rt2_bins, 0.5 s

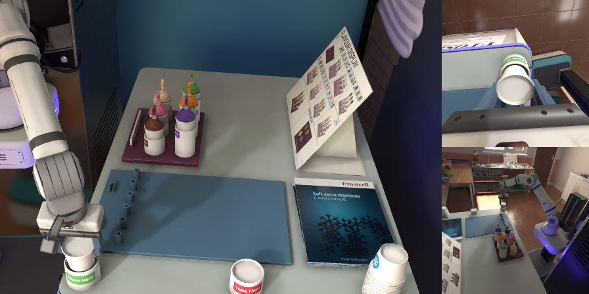R 331 -538 91, 3 21 -98, -99 13 0, 64. Camera 495 -1275 853, 11 81 -57, 99 -10 6

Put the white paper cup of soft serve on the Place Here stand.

0 128 128 124 128 128 128 109
